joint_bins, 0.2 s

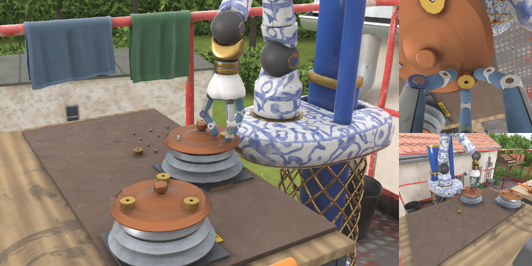R joints -10 7 21 126 -4 47 -98, 352 168 937, 0 0 -100, -66 76 0, 33, tips 0 -24 146, 21 12 147, -21 13 147. Torso joints 494. Base. Camera 955 1092 1361, -46 -81 -36, -87 50 0

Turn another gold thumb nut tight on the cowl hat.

136 129 137 128 126 128 40 59 128 128 128 128 128 128 128 128 128 128 128 128 128
